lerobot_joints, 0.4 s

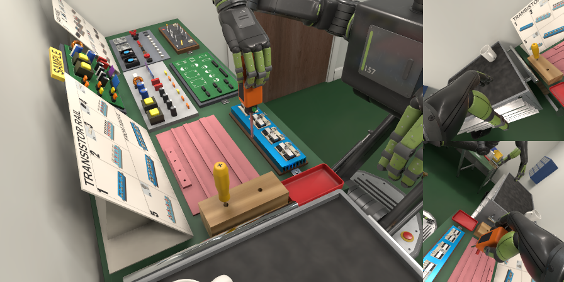R joints 109 28 -74 74 120 -86 -29, 483 -52 1079, 0 1 -100, 8 100 1, 36, tips 16 20 124, 20 71 125, 4 70 126, -12 70 121, -27 66 109. L joints 102 50 -46 98 76 -115 38, 458 289 1124, 0 0 -100, -100 0 0, 96, tips 15 12 123, 21 -106 124, 4 -106 125, -13 -107 122, -28 -104 102. Torso joints 274. Base. Camera 814 425 1431, -30 -67 -68, -87 49 -10
{"right_j1.pos": 109.1, "right_j2.pos": 27.6, "right_j3.pos": -73.8, "right_j4.pos": 74.3, "right_j5.pos": 120.3, "right_j6.pos": -85.7, "right_j7.pos": -29.1, "right_grip.pos": 37, "right_thumb_x.pos": 16.3, "right_thumb_y.pos": 20.0, "right_thumb_z.pos": 124.3, "right_index_x.pos": 20.0, "right_index_y.pos": 70.8, "right_index_z.pos": 125.4, "right_middle_x.pos": 3.8, "right_middle_y.pos": 70.3, "right_middle_z.pos": 125.7, "right_ring_x.pos": -12.2, "right_ring_y.pos": 69.7, "right_ring_z.pos": 121.4, "right_little_x.pos": -27.4, "right_little_y.pos": 66.0, "right_little_z.pos": 109.4, "left_j1.pos": 102.1, "left_j2.pos": 50.2, "left_j3.pos": -46.3, "left_j4.pos": 97.7, "left_j5.pos": 76.4, "left_j6.pos": -115.1, "left_j7.pos": 38.4, "left_grip.pos": 100, "left_thumb_x.pos": 15.0, "left_thumb_y.pos": 12.0, "left_thumb_z.pos": 123.1, "left_index_x.pos": 21.1, "left_index_y.pos": -105.6, "left_index_z.pos": 124.2, "left_middle_x.pos": 4.0, "left_middle_y.pos": -106.2, "left_middle_z.pos": 125.3, "left_ring_x.pos": -12.6, "left_ring_y.pos": -106.9, "left_ring_z.pos": 121.5, "left_little_x.pos": -28.1, "left_little_y.pos": -104.4, "left_little_z.pos": 102.2, "t1.pos": 274.4, "forward.pos": 0.0, "left.pos": 0.0, "turn_left.pos": 0.0}

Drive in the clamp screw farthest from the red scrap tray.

{"right_j1.pos": 107.4, "right_j2.pos": 44.7, "right_j3.pos": -70.3, "right_j4.pos": 89.6, "right_j5.pos": 123.6, "right_j6.pos": -89.0, "right_j7.pos": -28.2, "right_grip.pos": 22, "right_thumb_x.pos": 18.1, "right_thumb_y.pos": 61.3, "right_thumb_z.pos": 108.1, "right_index_x.pos": 19.9, "right_index_y.pos": 46.8, "right_index_z.pos": 117.4, "right_middle_x.pos": 4.4, "right_middle_y.pos": 56.6, "right_middle_z.pos": 121.3, "right_ring_x.pos": -11.7, "right_ring_y.pos": 64.1, "right_ring_z.pos": 119.9, "right_little_x.pos": -27.3, "right_little_y.pos": 66.7, "right_little_z.pos": 109.4, "left_j1.pos": 102.1, "left_j2.pos": 50.2, "left_j3.pos": -46.3, "left_j4.pos": 97.7, "left_j5.pos": 76.3, "left_j6.pos": -115.1, "left_j7.pos": 38.4, "left_grip.pos": 100, "left_thumb_x.pos": 15.0, "left_thumb_y.pos": 12.0, "left_thumb_z.pos": 123.1, "left_index_x.pos": 21.1, "left_index_y.pos": -105.6, "left_index_z.pos": 124.2, "left_middle_x.pos": 4.0, "left_middle_y.pos": -106.2, "left_middle_z.pos": 125.3, "left_ring_x.pos": -12.6, "left_ring_y.pos": -106.9, "left_ring_z.pos": 121.5, "left_little_x.pos": -28.1, "left_little_y.pos": -104.4, "left_little_z.pos": 102.2, "t1.pos": 274.5, "forward.pos": 0.1, "left.pos": -0.1, "turn_left.pos": 0.0}
